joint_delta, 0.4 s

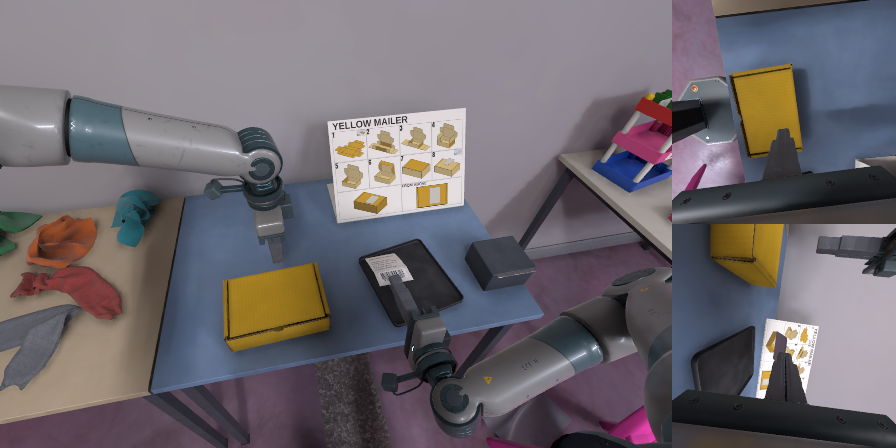R joints 43 49 -113 132 -55 -97 16, 484 -225 920, 99 1 -14, 14 1 99, 0. L joints 99 14 -116 97 96 -65 -9, 581 14 955, 0 0 -100, 100 2 0, 0. Torso joints 788. Base. Camera 134 -19 1513, 67 -14 -73, -21 -98 0

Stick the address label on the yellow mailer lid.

R432307615436529465360499 L500500500501499500501500 B500500500
